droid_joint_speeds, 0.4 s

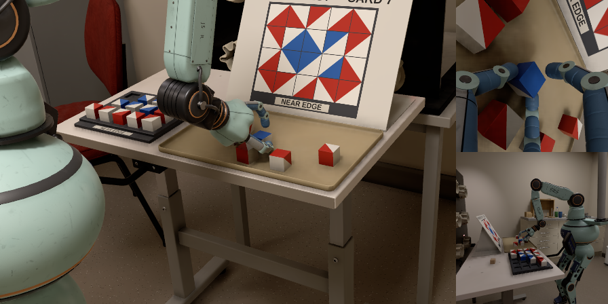R joints 23 58 131 -15 -68 58, 443 -154 757, 78 -11 -61, 19 -90 40, 38, tips 0 -27 146, 23 13 147, -23 14 147. Torso joints 281. Base. Camera -538 -780 1312, 72 52 -45, 55 -83 -9

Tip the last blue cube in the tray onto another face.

[0.00, 0.00, 0.00, 0.00, 0.00, 0.00, 0.78, 0.000, -0.003, 0.000, -0.016, -0.010, 0.000, 0.000, -0.001, 0.001, 0.000, 0.000, 0.000, 0.000]
